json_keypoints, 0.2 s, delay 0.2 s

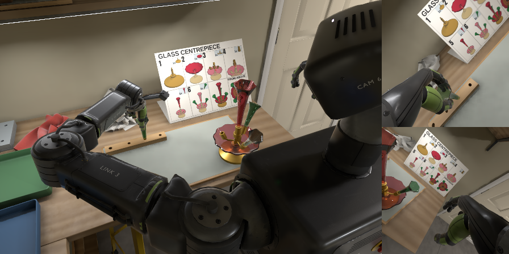R 409 -324 247, 0 0 -100, 100 8 0, 66, tips 15 6 125, 24 87 126, 7 87 125, -10 40 66, -21 39 59. L 615 203 110, 0 0 -100, -96 26 0, 25, tips 15 -25 125, 24 -65 125, 7 -65 126, -10 -40 66, -22 -39 60. Base. Camera -135 324 700, 71 -30 -63, -39 -92 0
{"right": {"points": [408.8, -324.0, 366.7, 366.3, -327.6, 246.6, 451.6, -320.5, 246.7], "thumb": [15.0, 6.5, 124.7], "index": [24.0, 86.9, 125.5], "middle": [6.6, 87.3, 125.1], "ring": [-10.3, 40.5, 65.6], "little": [-21.1, 39.3, 59.1]}, "left": {"points": [614.9, 202.7, 230.1, 593.6, 208.8, 110.1, 636.9, 197.0, 110.2], "thumb": [15.0, -24.7, 124.8], "index": [23.5, -64.6, 125.5], "middle": [6.5, -64.6, 125.6], "ring": [-9.9, -40.4, 66.2], "little": [-21.6, -38.9, 59.6]}, "base": [0.0, 0.0, 0.000]}

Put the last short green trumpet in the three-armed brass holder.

{"right": {"points": [409.0, -324.0, 366.7, 366.7, -327.5, 246.7, 451.5, -320.4, 246.7], "thumb": [14.6, 7.3, 124.2], "index": [23.9, 87.1, 125.5], "middle": [6.6, 87.4, 125.1], "ring": [-10.4, 40.4, 64.9], "little": [-20.8, 39.4, 59.3]}, "left": {"points": [615.2, 202.2, 228.3, 602.5, 206.1, 108.3, 628.0, 199.1, 108.3], "thumb": [15.9, -37.3, 121.8], "index": [22.7, -58.4, 124.1], "middle": [6.0, -58.8, 123.3], "ring": [-9.9, -40.4, 63.7], "little": [-20.6, -38.9, 57.6]}, "base": [0.0, 0.1, 0.000]}
